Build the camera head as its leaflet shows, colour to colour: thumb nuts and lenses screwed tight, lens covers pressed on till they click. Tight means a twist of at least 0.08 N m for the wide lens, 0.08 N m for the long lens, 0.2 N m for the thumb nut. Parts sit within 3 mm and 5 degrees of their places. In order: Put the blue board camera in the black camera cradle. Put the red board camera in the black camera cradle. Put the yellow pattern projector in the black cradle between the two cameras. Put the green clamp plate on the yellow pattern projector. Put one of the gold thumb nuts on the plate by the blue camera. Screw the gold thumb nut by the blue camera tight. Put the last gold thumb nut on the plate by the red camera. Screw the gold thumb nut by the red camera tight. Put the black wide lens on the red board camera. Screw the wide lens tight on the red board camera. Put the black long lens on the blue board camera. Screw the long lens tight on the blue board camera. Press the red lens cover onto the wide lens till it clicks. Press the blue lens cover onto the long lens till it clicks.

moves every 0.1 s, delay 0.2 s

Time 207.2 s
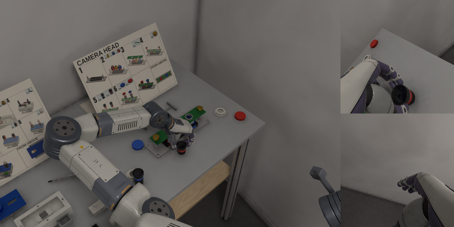C546 R613707350500600500596500530096t515488623i521606624m504606625r487607622l472604602e601676262 L516763465500600500409500458035t515481625i524431626m506430625r490460566l479461559e429692412

L500495500t501482496r500500497
L500489500500497500500t501482496i499510498m500510497r500500497l501499498
L500483500500493500500t501481496l500500498
L499478500500488500500r500500497l500500498
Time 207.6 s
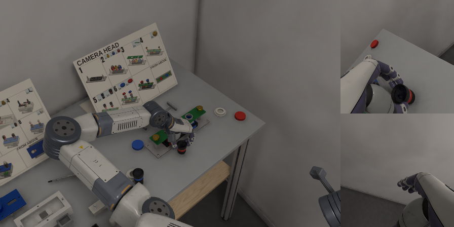C546 R613707350500600500596500530096t515488623i521606624m504606625r487607622l472604602e601676262 L516761465500600500410500457033t515478624i524431625m506430625r490460562l479460556e428691412

L499478500500483500500t502479495i498510498m499510497r500500497l500500498
L499479502500481500500l500499498
L498480504500480500500r500499497l500499498
L495481506500480500500i499511497l500499498
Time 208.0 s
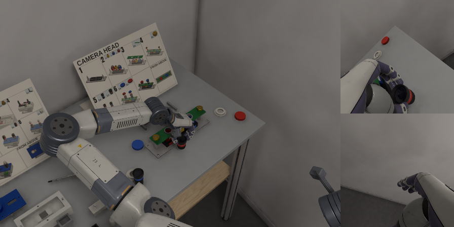C546 R613707350500600500596500530096t515488623i521606624m504606625r487607622l472604602e601676262 L516753465500600500421500439032t515478624i524431626m506431625r490460559l479460553e430682408

L492483508500480500500
L490485510500480499500r499499499l500499499
L489487511500480499500e503490495
L488489513500480500500e500499499
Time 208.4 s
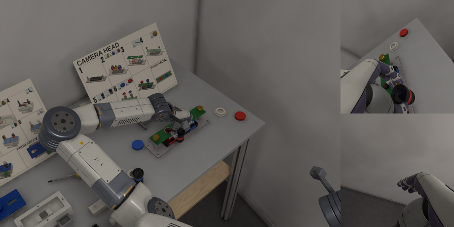C546 R613707350500600500596500530096t515488623i521606624m504606625r487607622l472604602e601676262 L513746468500600500441500420032t515478624i524431625m506431625r490459557l478459551e432674405

L487491514500480500500r500498499e500502502
L487494515500480500500e503498503
L486496515500481500500
L487500514500481501500
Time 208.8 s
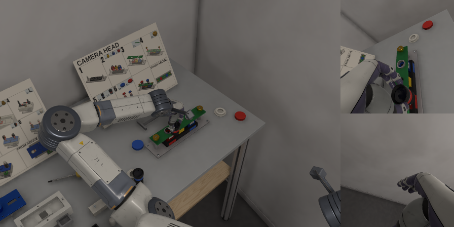C546 R613707350500600500596500530096t515488623i521606624m504606625r487607622l472604602e601676261 L508742474501600500465500406032t515478624i524431625m506431625r490457556l478458551e433673405

L488503513500481500500
L491505510500485500500
L495503505500492500500
hold
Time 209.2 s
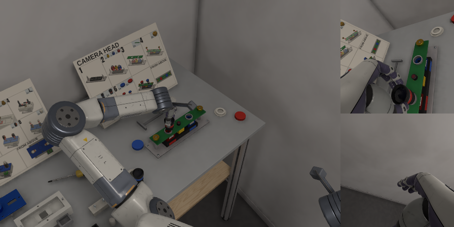C546 R613707350500600500596500530096t515488623i521606624m504606625r487607622l472604602e601676261 L504743479501600500489500401032t515478624i524431625m506431625r490457556l478458551e436671407

hold
hold
L501502500500500501500
L501504501
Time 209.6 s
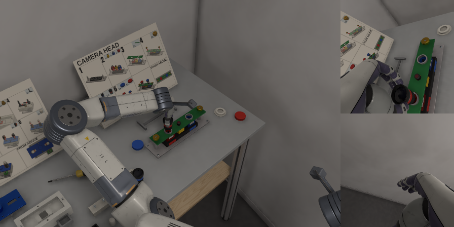C546 R613707350500600500596500530096t515488623i521606624m504606625r487607622l472604602e601676261 L503743479500600500492500400032t515478624i524431625m506431625r490457556l478458551e436671407

L501506501
L500506500
L500507500
L500506500
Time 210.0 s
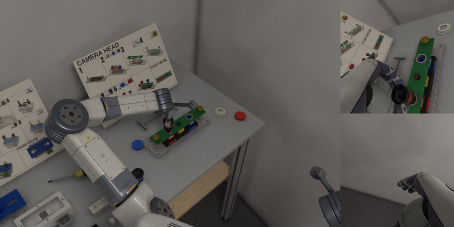C546 R613707350500600500596500530096t515488623i521606624m504606625r487607622l472604602e601676261 L503745479500600500492500400032t515478624i524431625m506431625r490457556l478458551e437671408

L500504500
Lt501479494
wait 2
L500500499500504500500t501482496i498509498m500509497
L500500498500508500500t500484497i499508498m500508498
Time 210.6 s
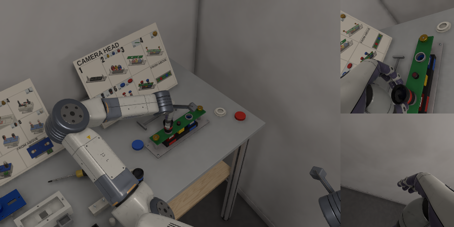C546 R613707350500600500596500530096t515488623i521606624m504606625r487607622l472604602e601676261 L503747479500600500492500400032t515478624i524431625m506431625r490457556l478458551e437672409

L500500498500514500500t500485497
L499500499500519500500t500486497i499508498m500507497
L499501499500528500500t501487497
L499500499500535500500i499507498e478532496
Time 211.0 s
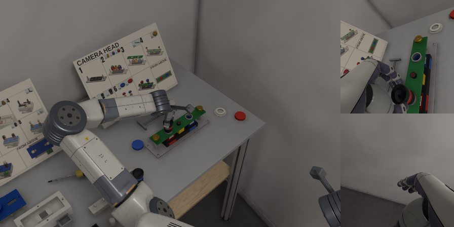C546 R613707350500600500596500530096t515488623i521606624m504606625r487607622l472604602e601676261 L503747479500600500475500403033t514478624i524431625m506430626r490457556l478458551e434673407

L499500499500539500500t501488498m500507498e472557502
L500500500500542500500t501489498e477567509
L500500500500543500500
L500500500500546500500t500489498
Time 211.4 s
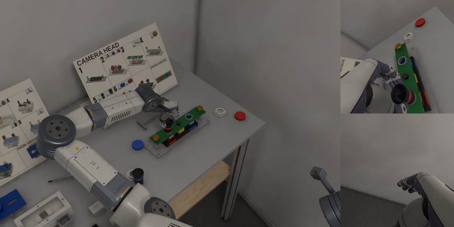C546 R613707350500600500596500530096t515488623i521606624m504606625r487607622l472604602e601676261 L503747479499600500431500428033t515478624i524430625m506430625r490457556l478458551e425691407

L500501499500551500500
L500501500500556500500
L500501500500558500500
L500500500500550500500
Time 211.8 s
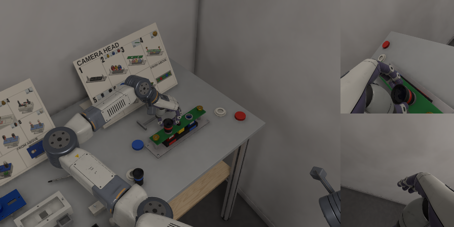C546 R613707350500600500596500530096t515488623i521606624m504606625r487607622l472604602e601676261 L503747479500600500401500488033t514478624i524431625m506430625r490457556l478458551e428707416

L500500500500530500500
hold
hold
hold
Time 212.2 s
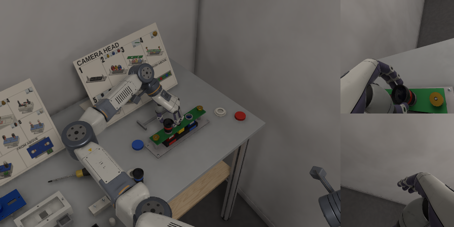C546 R613708350500600500596500530096t515488623i521606624m504606625r487607622l472604602e601676261 L503747479501600500406501534033t515479624i524431625m506431625r490457556l478458551e436710424

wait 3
L500501501
hold
hold
L500501501500498500500t501492499i499503499m500503499
L500501501500495500500t500499500i500501500m500501500
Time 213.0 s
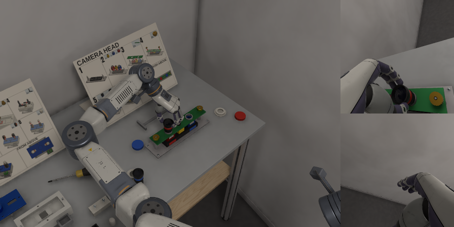C546 R613707350500600500596500530096t515488623i521606624m504606625r487607622l472604602e601676261 L503747479500600500406500534033t514479624i524431625m506431625r490457556l478458551e437710425

L499501500500488500500t500502500i500498500m500498500
L499501500500478500500t500504500i500496500m500496500
L499501500500463500500t500504500i500496500m500496500
L499500500500452500500t500502500
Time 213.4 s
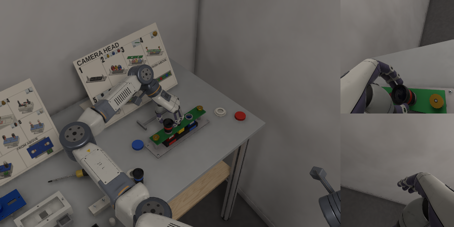C546 R613707350500600500596500530096t515488623i521606624m504606625r487607622l472604602e601676261 L503747479500600500402500518038t515481624i524429625m506428625r490457556l478458551e433709422

L500499499500448500500i500498500m500498500r500502504l501502502
L501498499501449499500t500499500i500498500l501503503
L501499500501452499500r500501503l500502505e495460479
L501500500501456499500r500501505l500501504
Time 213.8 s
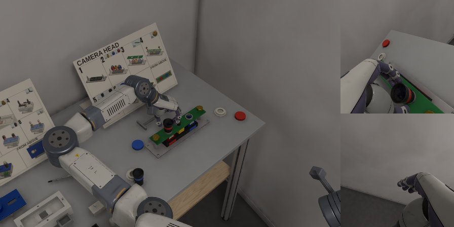C546 R613707350500600500596500530096t515488623i521606624m504606625r487607622l472604602e601676261 L503747479499600500412499452043t515483624i524425625m506425625r490458559l479460553e425699410

L501500500500458500500
L501500499500458500500r500501505l501500502e513469500
L501500500500458499500r500500502l501500502
L500500501500456499500r500500502
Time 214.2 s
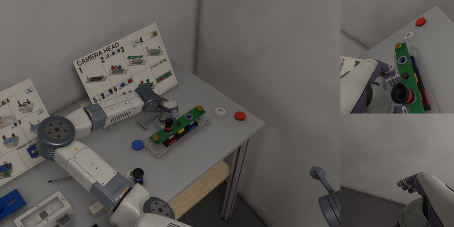C546 R613707350500600500596500530096t515488623i521606624m504606625r487607622l472604602e601676262 L503747479499600500461500408043t515482624i524425625m506425625r490460564l479461557e428683407

L500500501500450500500l500500502e525489523
L501500501500445500500
L501500500500443500500
L500501500500443500500
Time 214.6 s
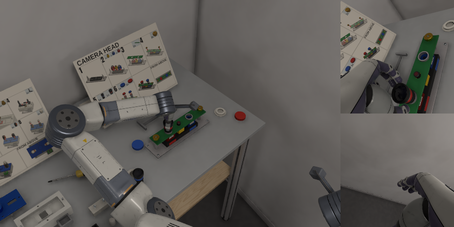C546 R613707350500600500596500530096t515488623i521606624m504606625r487607622l472604602e601676262 L503747479500600500519500402043t515482624i524425625m506425625r490460566l479461559e437679414

L500501500500442501500
L500501500499443501500e539514534
L500501500498442500500e542500525
L499501499499442500500e546484516
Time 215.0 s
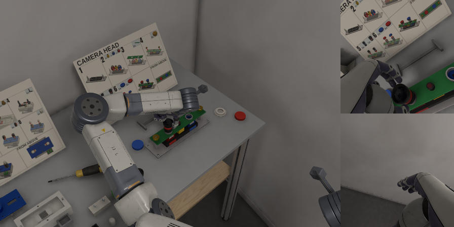C546 R613707350500600500596500530096t515488623i521606624m504606625r487607622l472604602e601676261 L503747479500600501583500444043t515482624i524425625m506425625r490460566l479461560e452682428

L499501499499443500500e548476509
L500500499499444500500e550473504
L500499500499444500500e551475500
L501499500500452500500e544481499
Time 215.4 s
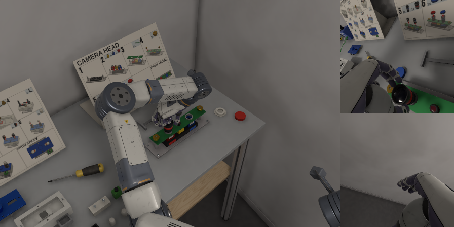C546 R613707350500600500596500530096t515488623i521606624m504606625r487607622l472604602e601676262 L503747479500600500598500520043t515482624i524425625m506425625r490460566l479461560e470674432

L501499501500472500500
hold
hold
hold
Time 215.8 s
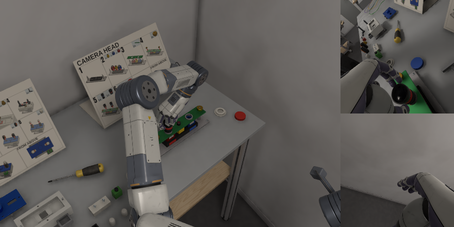C546 R613707350500600500596500530096t515488623i521606624m504606625r487607622l472604602e601676262 L503747479500600500579501561043t515482624i524425625m506425625r490460566l479461560e482670432

L500501500501501499500t500496500i500503500m500503500e504495498
L501501500501502499500t500495500i500504500m500505500e506492496
L501500499500504500500t500495500i500504500e507492496
L500500499500505500500t500495500i500504500m500505500e506493496
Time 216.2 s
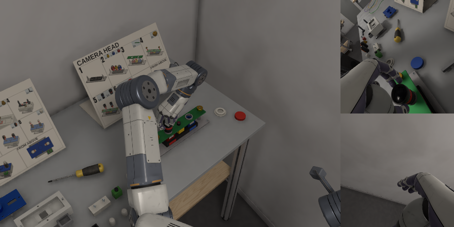C546 R613707350500600500596500530096t515488623i521606624m504606625r487607622l472604602e601676261 L503747479501600500580499560038t515480625i524427625m506427625r490460566l479461560e483668431

L500500500500508500500t500498500i499500500m500501500
L500499500500512500500t500493499i499502500m500502499r500500499l500500499
L500500500500519500500t501488497i499504499m500504498r500500497l501500497
L500500500500527500500t501487497i500506499m500505498
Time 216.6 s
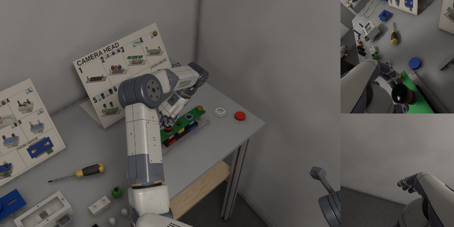C546 R613707350500600500596500530096t515488623i521606624m504606625r487607622l472604602e601676261 L503747479501600500586499550035t515479625i523428625m506429626r490460566l479461559e484666430

L499500500500539500500t500487497i500507499m500506498r500500497l501499497
L499499500500548500500r500500497l501499497e478487486
L500499500500553500500
L500499500500554500500r500500497l500500498
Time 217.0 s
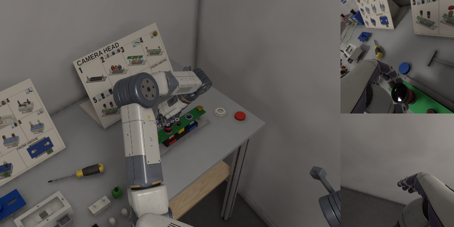C546 R613707350500600500596500530096t515488623i521606624m504606625r487607622l472604602e601676261 L503747479501600500600499503033t515477624i524429625m506430625r490460562l479460555e479661426

L500499500501555500500
L500499500501554500500r500499497l500500498e464490475
L500499500500554500500
L500500500500554500500
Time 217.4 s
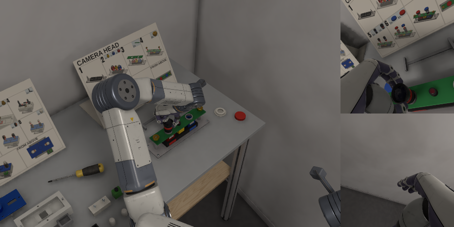C546 R613707350500600500596500530096t515488623i521606624m504606625r487607622l472604602e601676261 L503747479500600500575500433033t514477624i524429625m506429625r490459559l479460553e466657417

L501500500500555500500t502487498r499499498l500499499e458505475
L501499500500553499500
L501500500500548499500
L501500500500543500500r500499499l500499499
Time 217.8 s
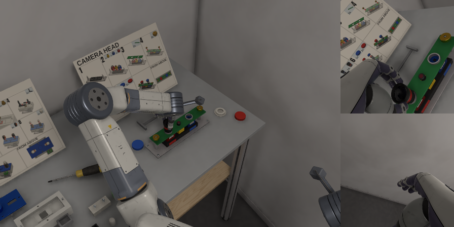C546 R613707350500600500596500530096t515488623i521606624m504606625r487607622l472604602e601676261 L503747479500600499509499400033t514477625i524429626m506429625r490458556l479459552e449659408

L501499500501540500500e464530493
L501500500501538500500e458549499
L501500500500538500500
L501500500500539500500
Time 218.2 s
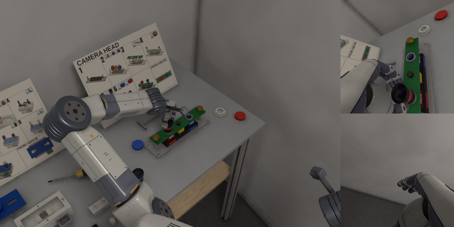C546 R613707350500600500596500530096t515488623i521606624m504606625r487607622l472604602e601676261 L503747479500600500454500411033t514477625i524429626m506429625r490457556l478459551e435671405

L501500500500541500500
L501500499500543500500
L501500499500548501500
L501500499500552501500
